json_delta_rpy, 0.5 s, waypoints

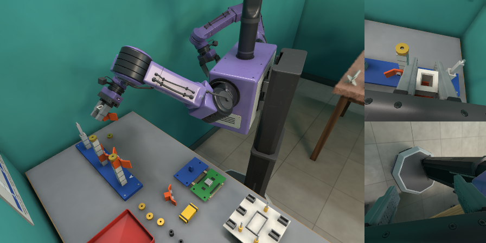R 254 -222 192, -49 -1 -87, -86 16 48, 94. L 533 376 222, 20 81 -55, 97 -25 0, 28. Base. Camera -142 796 758, 40 -65 -64, -87 -49 -6

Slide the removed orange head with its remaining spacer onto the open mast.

{"right": {"position": {"x": 0.9, "y": 0.4, "z": -0.2}}, "left": {"position": {"x": 114.6, "y": 62.0, "z": -4.4}, "rotation": {"roll": 0.2, "pitch": -0.3, "yaw": -0.7}, "grip": 0.00}}
